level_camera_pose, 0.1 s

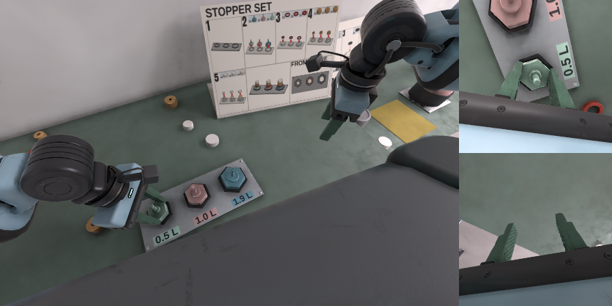R 237 339 300, 0 100 0, 33 0 95, 60. L -166 421 117, 31 95 -2, -6 0 -100, 39. Base. Camera 457, 0 84 54, 100 0 0
R559585325500600500533500595060 L459605279531595498494500400039 B500500500

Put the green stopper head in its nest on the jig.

L458606279531595498494500400030
